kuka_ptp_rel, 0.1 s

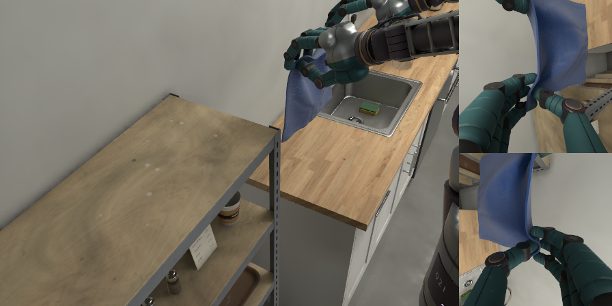R joints 3 -65 -36 142 -70 30 22, 235 -686 1641, 70 -52 -49, 39 -30 87, 2, tips 0 -9 231, 37 0 231, 0 21 236, -37 6 231. L joints -39 31 32 117 -112 22 98, 406 -518 1642, 40 -76 -51, -23 45 -86, 0, tips 0 5 228, 37 -6 231, 0 -24 236, -37 -7 231. Torso joints 440. Camera 805 569 2309, -12 -75 -65, -98 21 -6

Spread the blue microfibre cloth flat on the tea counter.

R: PTP_REL {A1 -0.73, A2 0.77, A3 -3.73, A4 -0.70, A5 -2.56, A6 -1.99, A7 -0.14}
R: GRIP(0.0)
L: PTP_REL {A1 -0.76, A2 2.97, A3 0.41, A4 -0.96, A5 -2.38, A6 2.16, A7 1.84}
L: SET_thumb({thumb_x 0.0, thumb_y -0.9, thumb_z 0.3})
